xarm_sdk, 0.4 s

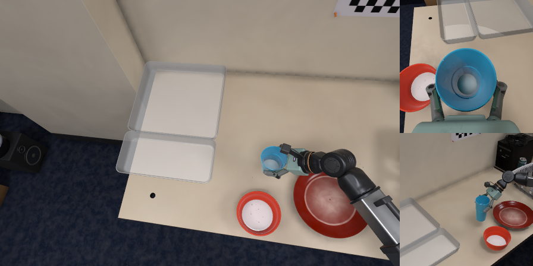R 618 551 168, 16 72 -68, 98 -16 5, 73. Base. Camera 311 647 1069, 39 16 -91, 15 -98 -11
arm.set_servo_cartesian([618.1, 550.9, 167.6, 175.5, -47.1, 83.8])
arm.set_gripper_position(646)
base.move(0.0, 0.0, 0.0)

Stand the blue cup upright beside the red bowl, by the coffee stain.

arm.set_servo_cartesian([621.7, 578.4, 115.1, 180.0, -48.4, 75.7])
arm.set_gripper_position(483)
base.move(0.0, 0.3, 0.0)
